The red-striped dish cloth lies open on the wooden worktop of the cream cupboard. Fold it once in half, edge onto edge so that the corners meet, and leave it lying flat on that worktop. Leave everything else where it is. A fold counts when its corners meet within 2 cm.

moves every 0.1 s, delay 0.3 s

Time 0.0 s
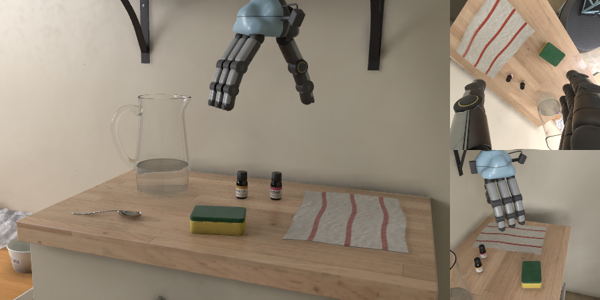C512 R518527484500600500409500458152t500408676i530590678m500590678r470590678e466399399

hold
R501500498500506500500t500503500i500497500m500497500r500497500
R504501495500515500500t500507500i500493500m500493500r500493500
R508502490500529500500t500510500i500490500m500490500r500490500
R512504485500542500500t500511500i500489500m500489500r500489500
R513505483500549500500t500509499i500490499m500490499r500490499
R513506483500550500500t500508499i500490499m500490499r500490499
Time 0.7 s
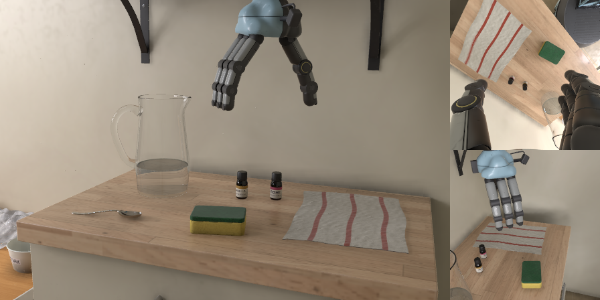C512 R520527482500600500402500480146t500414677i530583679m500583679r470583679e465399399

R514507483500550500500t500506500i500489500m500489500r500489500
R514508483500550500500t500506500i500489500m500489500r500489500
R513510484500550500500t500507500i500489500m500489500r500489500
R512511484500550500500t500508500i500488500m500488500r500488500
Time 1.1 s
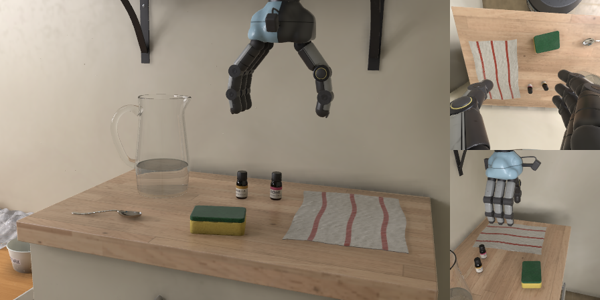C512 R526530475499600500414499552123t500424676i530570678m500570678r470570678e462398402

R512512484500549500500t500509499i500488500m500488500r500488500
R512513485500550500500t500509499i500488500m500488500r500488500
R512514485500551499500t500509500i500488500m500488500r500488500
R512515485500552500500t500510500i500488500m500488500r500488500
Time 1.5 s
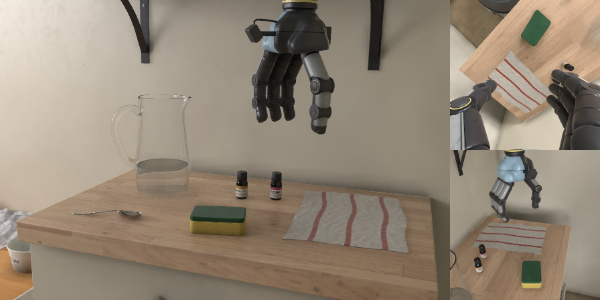C512 R531535468499600501472499596101t500432676i530556678m500556678r470556678e460399406

R512516485500552500500t500511500i500488500m500488500r500488500
R512517485500552500500t500511500i500488500m500488500r500488500
R511517486500552500500t500510500i500490500m500490500r500490500
R510518486500552500500t500511500i500495500m500495500r500495500
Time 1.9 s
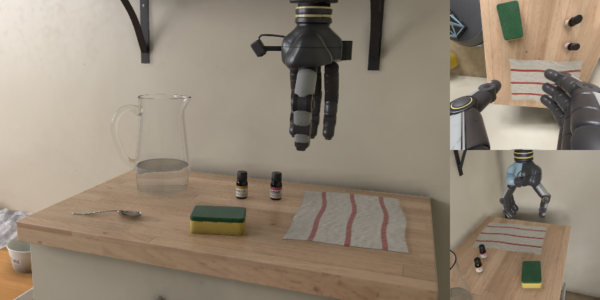C512 R537541462500600501548500588077t500442676i530542678m500542678r470542678e459402412

R510519487500552500500t500511500i500496500m500496500r500496500
R510519488500552500500t500512500
R510520488500553499500t500512500
R509521488500554499500t500506499i500496499m500496499r500496499
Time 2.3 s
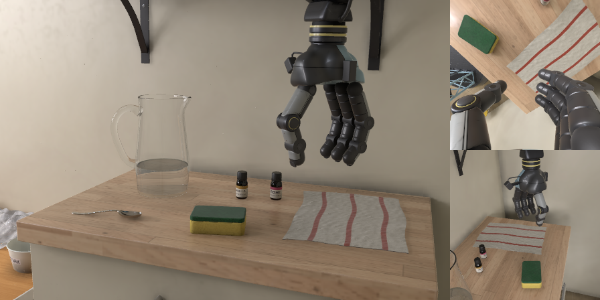C512 R541549456500600501596500528056t500454676i530534678m500534678r470534678e459407420

R509521488500553500500t500501500i500499500m500499500r500499500
R509520489500552500500t500502500i500501500m500501500r500501500
R508521491500552500500t500506499i500499500m500499500r500499500
R507522491500552500500t500514497i500494499m500494499r500494499
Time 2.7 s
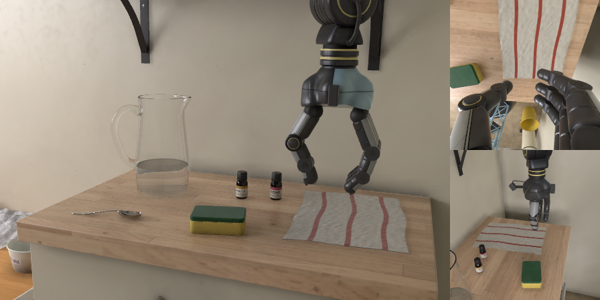C512 R546558451500600500587500451044t500463676i530530678m500530678r470530678e460414430

R506522491500552500500t500501500i500501500m500501500r500501500
R506521492500552500500t500498501
R505518494500546499500
R504513495500534499500
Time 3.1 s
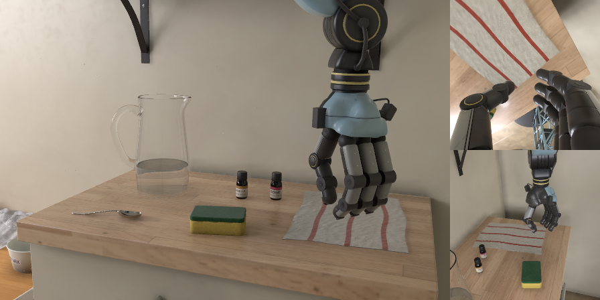C512 R549567447499600500527500404034t500471674i530528677m500528677r470528677e460424439

R502508497500521500500
R501504499500510500500
hold
hold
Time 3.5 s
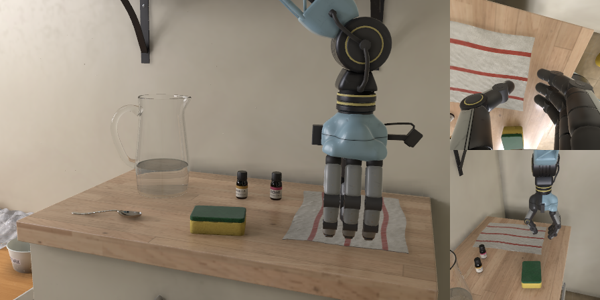C512 R551573445500600500475500403042t500466676i530532678m500532678r470532678e460432446

R499500500499500500500
R500502500497502501500
R501504500495503501500
R502506500494504501500
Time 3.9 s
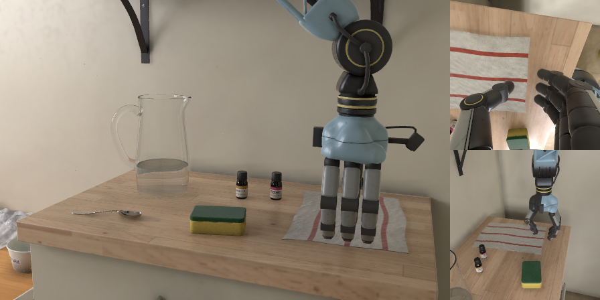C512 R551574445500600500472500404042t500466676i530532678m500532678r470532678e460433446

R502506501494504502500
R501505501495503502500
R501505500
R500504499
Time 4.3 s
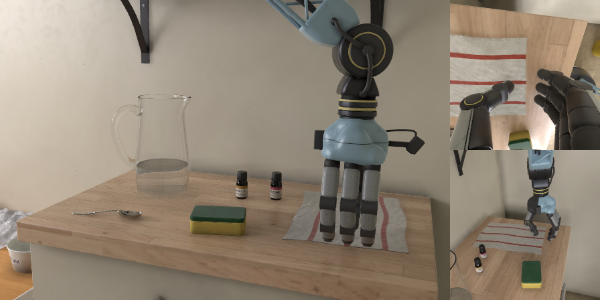C512 R551576445497600492467492406043t500466676i530532678m500532678r470532678e459439451

R500504499
R500504500
R500500500
hold
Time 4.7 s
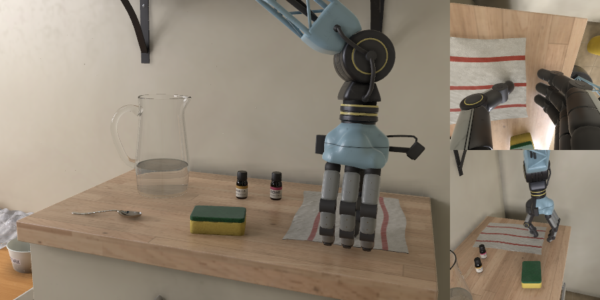C512 R551578445496599490466489407042t500466676i530532678m500532678r470532678e460442452

hold
Rt500499500
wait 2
R497500493t500499500
R494501486
R490501478t500499500
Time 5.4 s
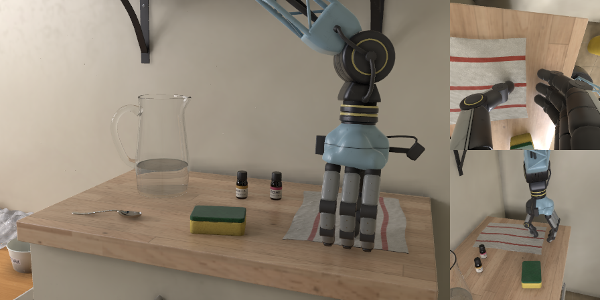C512 R551578445496599490466489407042t500466676i530532678m500532678r470532678e460442452

R488501473
R487501471
R486501471
R486501471
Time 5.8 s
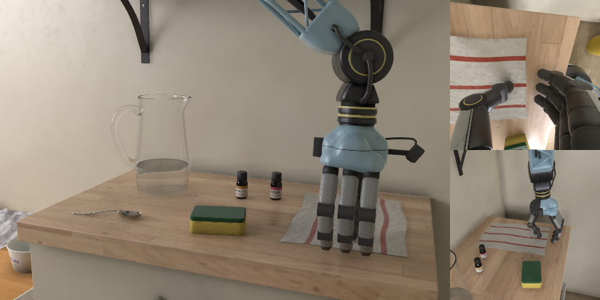C512 R549578438497599490466490407043t500465676i530532678m500532678r470532678e460437450

R487501470
R487501470
R487501471
R489501476t500501501
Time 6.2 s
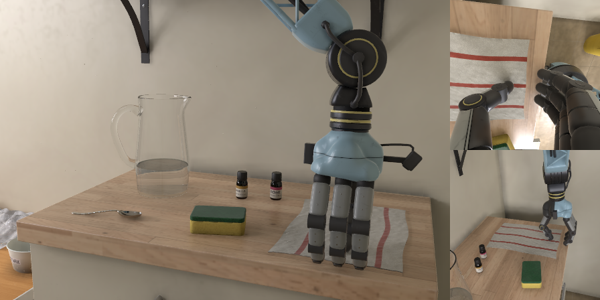C512 R543578426497600491466490407044t500465676i530532678m500532678r470532678e460432446

R492501483500500500500
R495499490507500500500
R498497493514501501500
R500497493518500501500e526479458
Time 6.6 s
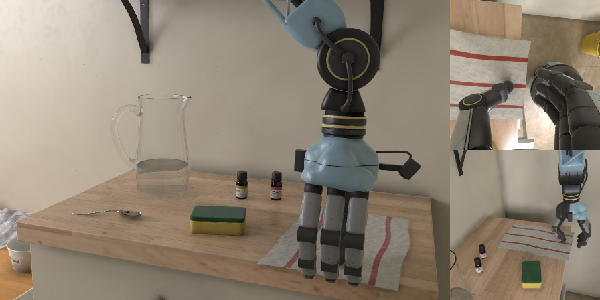C512 R538578414497600491466490406044t500465676i530532678m500532678r470532678e461427441

R500500494519499500500e525487464
R499504495519499498500t500500499e525493467
R500505494519500498500e528495463
R500505495519499497500e530496458
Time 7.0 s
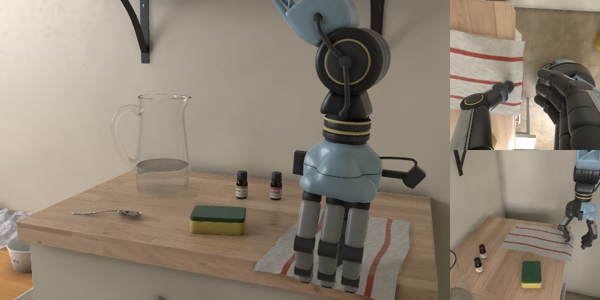C512 R537577412497599511466509406043t500466676i530532678m500532678r470532678e470419426

R500505496519499496500e530499458
R500506497519500495500e529504461
R500506499519500494500e529509465
R500507500519500493500e529514470
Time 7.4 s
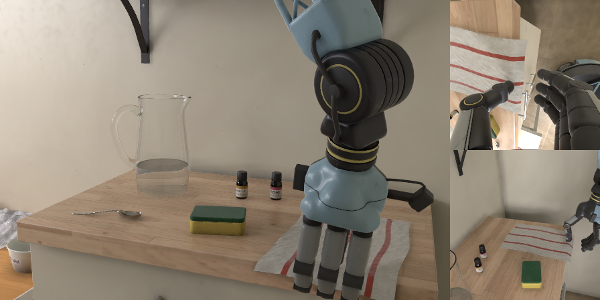C512 R537580411500593537468535412043t500466676i530532678m500532678r470532678e482418410

R501508500518501492500e528520479
R500509501517502491500e527524483
R500508502517503490500e528526481
R501507502517504490500
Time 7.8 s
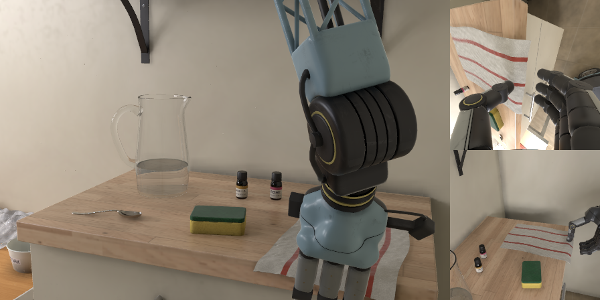C512 R537582411508580559472559424043t500466676i530532678m500532678r470532678e493423399

R501507503517504490500
R501506504517505490500
R502505505516505491500
R504503509510504494500
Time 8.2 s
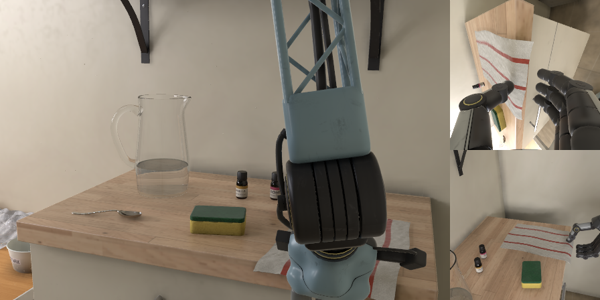C512 R538585412521562576479578441043t500466676i530532678m500532678r470532678e504434391

R504501512
R502495509
R501491503501500500500
R500488499502500500500
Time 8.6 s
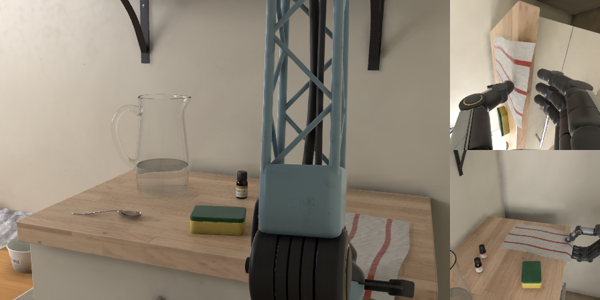C512 R539586415531546583485589457043t500466676i530532678m500532678r470532678e511443386

R499488498504500499500
R498490495505500498500e503505494
R497494492506500497500e506510497
R498497495e504509499
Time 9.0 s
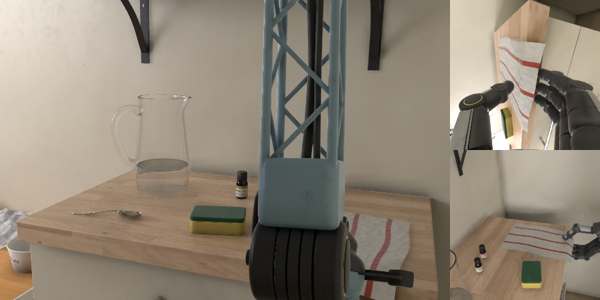C512 R539583417531544584485590459043t500466676i530532678m500532678r470532678e509440385

Re502504499
hold
hold
Rt500511501i500491501m500491501r500491501
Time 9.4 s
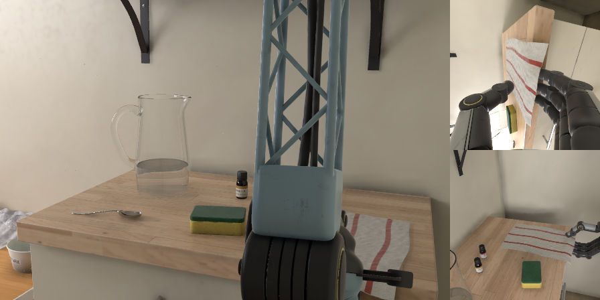C512 R539580415533538587487593464043t500466676i530532678m500532678r470532678e511442385

Rt500517499i500490500m500485496r500490500
Rt500517498i500489499m500485495r500489499
Rt500519497i500488498m500485495r500488498
Rt500517496i500488498m500486494r500488498
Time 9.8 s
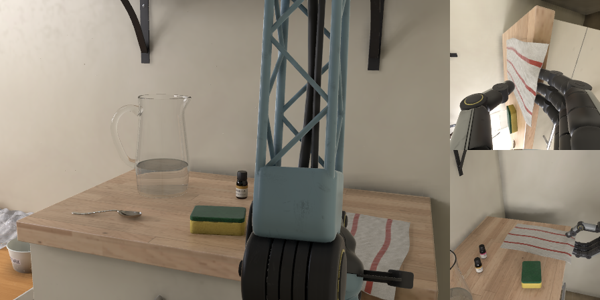C512 R539580415533538587487593465030t500473676i530527678m500526678r470527678e511442384

Ri500489498m500487495r500489498
Rt500508498i500489497m500487495r500489497
Ri500491497r500491497
hold
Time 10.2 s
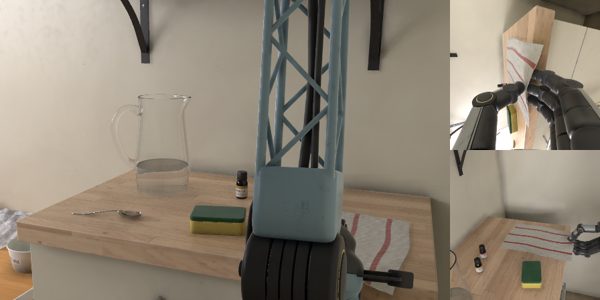C512 R539580414533538587487593465000t500489673i530513676m500512672r470513676e511442384

Rm500487494
Ri500498500m500486494r500498500
hold
hold
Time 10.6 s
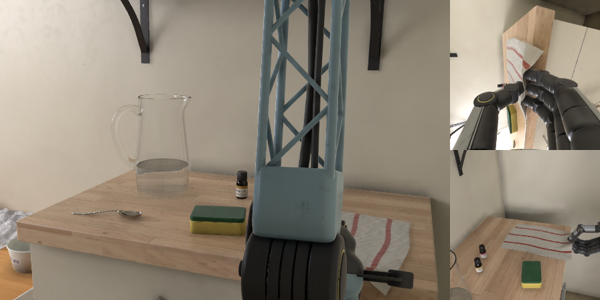C512 R539580414533538587487593465000t500489674i530504674m500511673r470504674e511442384

R500497501497499502500m500486493
R501494503492499504500
R502490506487500505500
R503488508484500506500
R503488509482500507500
R503489509481500507500
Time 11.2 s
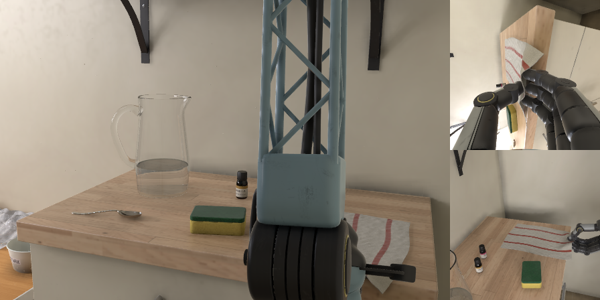C512 R539579415530545584484589458000t500489674i530504674m500511673r470504674e505434389

R503489510480500507500
R503490511480500507500
R504490511481500506500
R505491512481500506500
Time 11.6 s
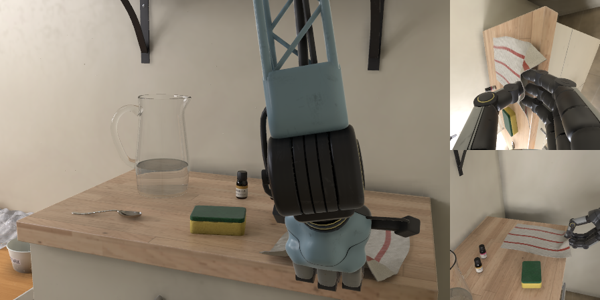C512 R540575418524567570477574437000t500489674i530504674m500511673r470504674e489419399

R505493513481500507500
R505495514481500507500
R506496515482500506500e473503538
R506497517482500506500
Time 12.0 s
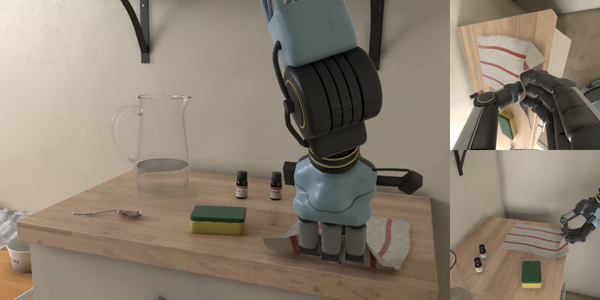C512 R541571423517586549471552420000t500489674i530504674m500511673r470504674e476410408

R506498519481500506500
R507499520481500506500
R508500522481500506500
R508502524481500506500
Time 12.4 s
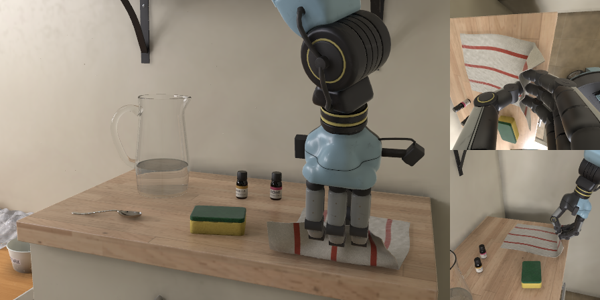C512 R544570428508596525467527409000t500489675i530504674m500511673r470504674e465414425

R509503528482500506500
R511505533483500506500
R512506536487500505500
R513507537492500503500
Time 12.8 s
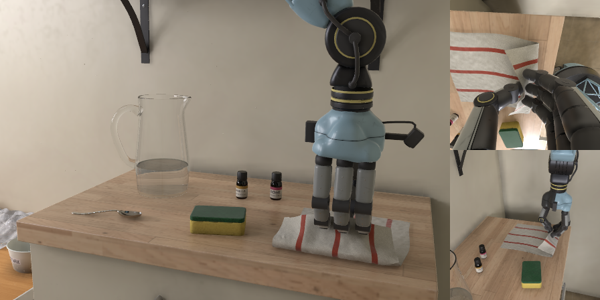C512 R547570437499600499466499406000t500488675i530504674m500511673r470504674e457430446

R513506536496500501500
R513506536497499501500
R511506531
R508504523
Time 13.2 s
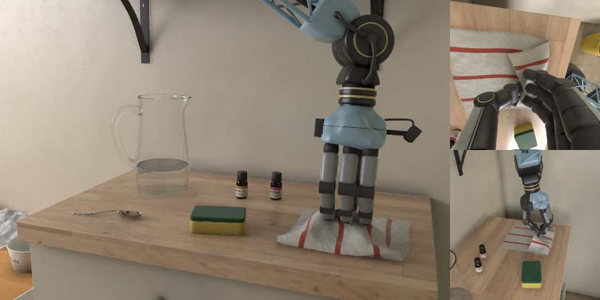C512 R552572452493598483466482408000t500488675i530504674m500511673r470504674e458447456

R504502513
R502501506
R501501502
hold
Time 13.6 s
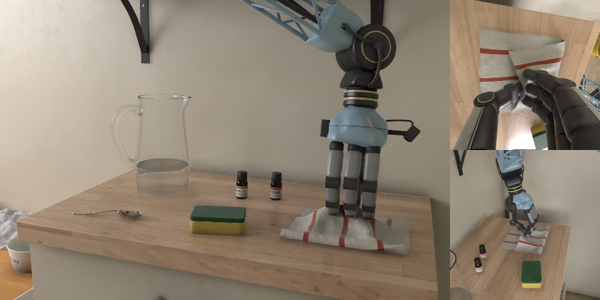C512 R556574464493598481467479408000t500488675i530504674m500511673r470504674e460454458

hold
hold
R505500503501502500500
R510501507501503499500
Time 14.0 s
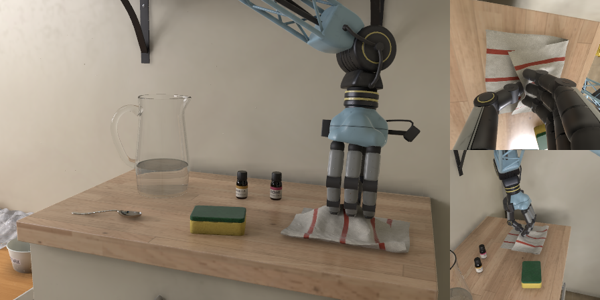C512 R557574465493598481467480408000t500488675i530504674m500511673r470504674e461454458

R513503509501504499500
R512504510501505499500
R510504509502504500500
R507503507502502500500
